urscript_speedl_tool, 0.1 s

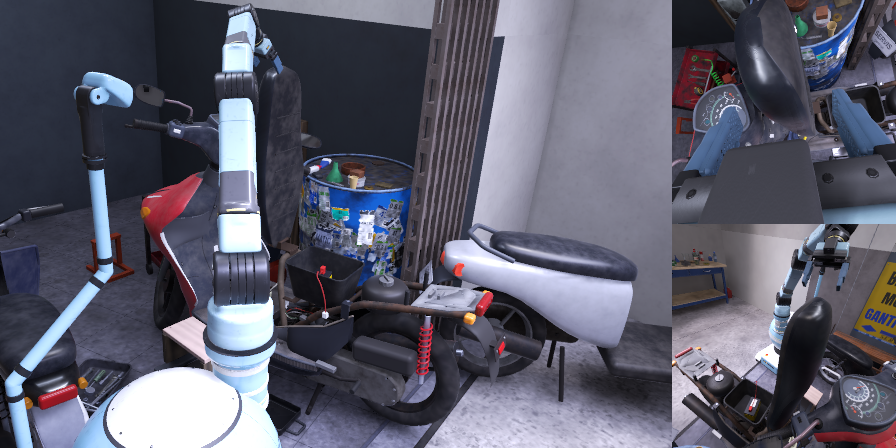R -226 289 2094, 29 72 64, 85 11 -51, 94. Camera 1674, 3 39 92, 100 -7 0

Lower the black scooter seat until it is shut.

speedl(in_tool([0.001, -0.045, 0.000, 0.00, 0.00, 0.00]), a=5)
rq_move(0)
